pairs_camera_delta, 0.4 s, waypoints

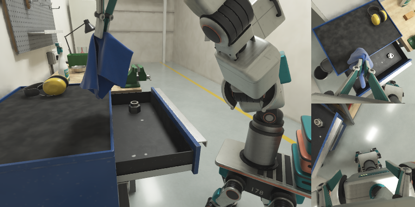R 291 -326 964, 4 94 34, 52 -31 80, 144. L -162 -216 558, -31 82 49, 48 -31 82, 8. Camera 1248, 1 -93 -37

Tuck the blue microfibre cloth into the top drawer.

R: position x=+0 y=+0 z=+0 grip=+1 | L: position x=+59 y=+9 z=+11 rotation rx=-3.2 ry=+15.0 rz=+1.0 grip=-3
